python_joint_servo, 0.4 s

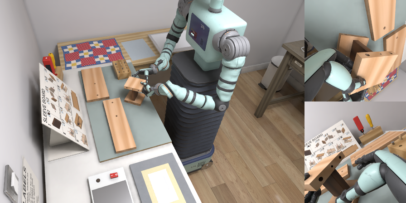R joints 0 28 -51 113 -47 -45 173, 382 -52 953, 58 79 -22, 81 -59 0, 77, tips 12 -6 105, 17 87 105, 4 80 106. L joints 2 13 -19 115 71 -76 154, 396 27 988, 37 -92 8, -13 4 99, 12, tips 13 -26 104, 16 -51 105, 4 -51 105. Torso joints 368. Base. Camera 746 980 1867, -29 -65 -70, -93 36 5
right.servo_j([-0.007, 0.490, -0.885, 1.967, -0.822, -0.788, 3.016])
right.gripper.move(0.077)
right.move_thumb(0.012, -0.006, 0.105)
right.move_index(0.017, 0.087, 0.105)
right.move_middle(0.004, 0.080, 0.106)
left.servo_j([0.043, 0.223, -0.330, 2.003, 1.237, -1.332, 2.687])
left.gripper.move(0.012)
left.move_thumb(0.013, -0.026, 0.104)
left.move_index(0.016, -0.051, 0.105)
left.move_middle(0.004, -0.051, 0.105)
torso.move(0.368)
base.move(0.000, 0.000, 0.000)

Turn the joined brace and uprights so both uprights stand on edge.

right.servo_j([-0.011, 0.483, -0.879, 1.962, -0.827, -0.780, 3.010])
right.gripper.move(0.078)
right.move_thumb(0.012, -0.004, 0.105)
right.move_index(0.018, 0.084, 0.105)
left.servo_j([0.040, 0.222, -0.330, 2.001, 1.236, -1.327, 2.679])
left.gripper.move(0.000)
left.move_thumb(0.014, -0.055, 0.091)
left.move_index(0.016, -0.027, 0.094)
left.move_middle(0.004, -0.045, 0.102)
